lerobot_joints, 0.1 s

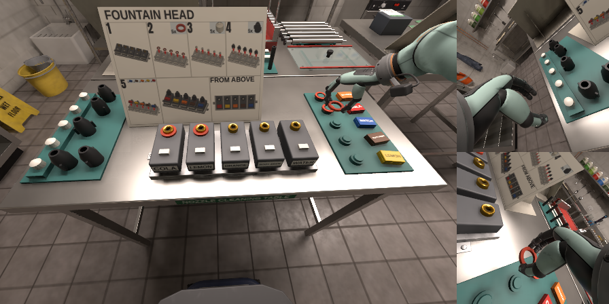R joints 85 89 -62 95 123 -64 6, 599 -331 97, 0 0 -100, 81 58 0, 33, tips 13 16 104, 18 62 105, 3 62 105. L joints 104 125 -84 118 106 -68 56, 462 482 143, 0 0 -100, -96 -26 0, 42, tips 12 -12 104, 18 -67 105, 4 -67 105. Torso joints 129. Base. Head -3 37. Camera 225 -5 403, 59 -5 -81, -6 -100 2
{"right_j1.pos": 84.9, "right_j2.pos": 89.1, "right_j3.pos": -62.3, "right_j4.pos": 94.6, "right_j5.pos": 122.7, "right_j6.pos": -63.5, "right_j7.pos": 6.0, "right_grip.pos": 41, "right_thumb_x.pos": 12.7, "right_thumb_y.pos": 16.5, "right_thumb_z.pos": 104.4, "right_index_x.pos": 18.1, "right_index_y.pos": 62.1, "right_index_z.pos": 105.4, "right_middle_x.pos": 3.3, "right_middle_y.pos": 62.4, "right_middle_z.pos": 105.0, "left_j1.pos": 103.9, "left_j2.pos": 125.2, "left_j3.pos": -83.8, "left_j4.pos": 118.2, "left_j5.pos": 105.7, "left_j6.pos": -67.9, "left_j7.pos": 55.9, "left_grip.pos": 52, "left_thumb_x.pos": 12.3, "left_thumb_y.pos": -12.2, "left_thumb_z.pos": 104.0, "left_index_x.pos": 17.7, "left_index_y.pos": -66.9, "left_index_z.pos": 105.2, "left_middle_x.pos": 3.5, "left_middle_y.pos": -67.1, "left_middle_z.pos": 104.8, "t1.pos": 129.2, "forward.pos": 0.0, "left.pos": 0.0, "turn_left.pos": 0.0, "pan.pos": -3.4, "tilt.pos": 37.1}

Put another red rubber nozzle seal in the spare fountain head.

{"right_j1.pos": 89.6, "right_j2.pos": 86.9, "right_j3.pos": -65.0, "right_j4.pos": 100.9, "right_j5.pos": 116.9, "right_j6.pos": -63.2, "right_j7.pos": 17.1, "right_grip.pos": 23, "right_thumb_x.pos": 12.7, "right_thumb_y.pos": 20.0, "right_thumb_z.pos": 103.9, "right_index_x.pos": 18.1, "right_index_y.pos": 58.6, "right_index_z.pos": 104.9, "right_middle_x.pos": 3.4, "right_middle_y.pos": 60.8, "right_middle_z.pos": 104.5, "left_j1.pos": 103.8, "left_j2.pos": 125.1, "left_j3.pos": -84.0, "left_j4.pos": 118.2, "left_j5.pos": 105.5, "left_j6.pos": -67.8, "left_j7.pos": 55.9, "left_grip.pos": 52, "left_thumb_x.pos": 12.2, "left_thumb_y.pos": -11.9, "left_thumb_z.pos": 104.0, "left_index_x.pos": 17.7, "left_index_y.pos": -67.1, "left_index_z.pos": 105.2, "left_middle_x.pos": 3.5, "left_middle_y.pos": -67.1, "left_middle_z.pos": 104.8, "t1.pos": 129.8, "forward.pos": 0.0, "left.pos": 0.0, "turn_left.pos": 0.0, "pan.pos": -3.4, "tilt.pos": 37.1}
